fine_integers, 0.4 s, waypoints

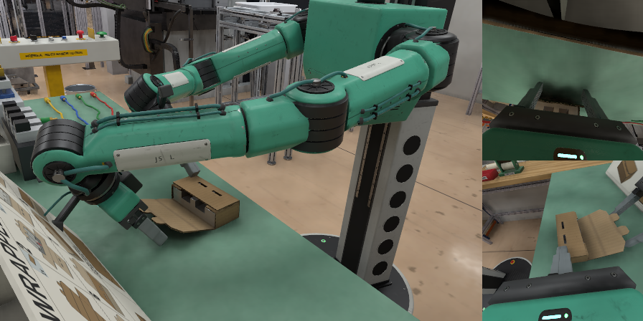R 590 207 54, -32 75 -58, 92 40 0, 0. L 705 324 17, -51 -21 -84, 39 -92 0, 79. Camera 759 894 416, -34 -84 -43, -93 35 5
58984,20708,5445,-12411,-18929,-6482,0,70527,32398,1741,28465,5813,-8534,7944

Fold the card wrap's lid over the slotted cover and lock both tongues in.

58868,20725,4704,-12517,-19018,-6359,0,69715,32037,1748,28483,5823,-8446,7944
